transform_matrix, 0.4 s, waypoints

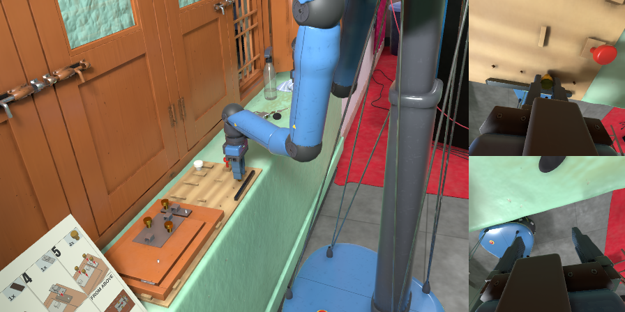R 379 -481 133, 0 0 -100, 0 -100 0, 94. L 415 59 40, 0 0 -100, 12 -99 0, 24. Base. Camera -230 1166 791, 45 -76 -47, -88 -47 -9
right matrix: 1.000 -0.003 0.001 0.379 -0.003 -1.000 0.000 -0.481 0.001 0.000 -1.000 0.133; gripper: 0.094
left matrix: 0.992 0.124 0.000 0.415 0.124 -0.992 0.001 0.059 0.000 -0.001 -1.000 0.040; gripper: 0.024
base: 0.000 0.000 0.000

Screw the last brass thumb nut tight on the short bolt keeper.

left matrix: 0.978 0.210 -0.001 0.417 0.210 -0.978 0.001 0.072 -0.001 -0.001 -1.000 0.064; gripper: 0.000
